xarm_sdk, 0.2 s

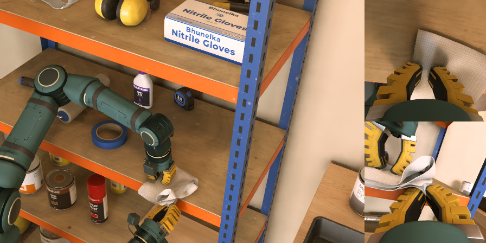R 427 451 938, 17 94 29, 84 -29 45, 1. L 352 522 964, 0 14 -99, 100 -1 0, 14. Camera 859 -380 2006, -35 70 -63, 88 47 4
right.set_servo_cartesian([426.7, 451.0, 938.0, 57.7, -57.7, -162.1])
right.set_gripper_position(9)
left.set_servo_cartesian([352.4, 522.4, 964.4, 179.9, -8.1, 89.3])
left.set_gripper_position(133)

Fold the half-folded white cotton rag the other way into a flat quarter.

right.set_servo_cartesian([428.1, 449.8, 940.9, 64.9, -50.3, -170.2])
right.set_gripper_position(6)
left.set_servo_cartesian([352.4, 522.6, 961.5, 180.0, -8.1, 89.3])
left.set_gripper_position(108)
